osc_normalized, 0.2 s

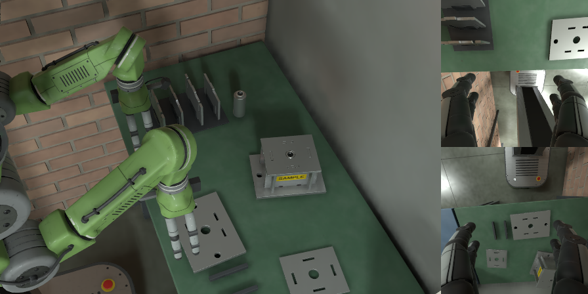R 364 -139 240, 0 0 -100, 0 100 0, 126, tips 18 -74 147, 18 74 147, -18 74 147, -18 -74 147. L 349 170 203, 0 0 -100, 0 -100 0, 126, tips 18 74 147, 18 -74 147, -18 -74 147, -18 74 147. Base. Camera 272 -682 1223, 19 57 -80, 95 -31 1

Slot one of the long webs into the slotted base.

[0.004, 0.000, -0.002, 0.002, 0.004, 0.000, -1.00, 0.000, 0.000, 0.000, 0.000, 0.000, 0.000, 0.000, 0.000, 0.000, 0.000, 0.000, 0.000, 0.004, 0.000, -0.001, 0.002, 0.004, 0.000, -1.00, 0.000, 0.000, 0.000, 0.000, 0.000, 0.000, 0.000, 0.000, 0.000, 0.000, 0.000, 0.000, 0.140, -0.184, 0.095]
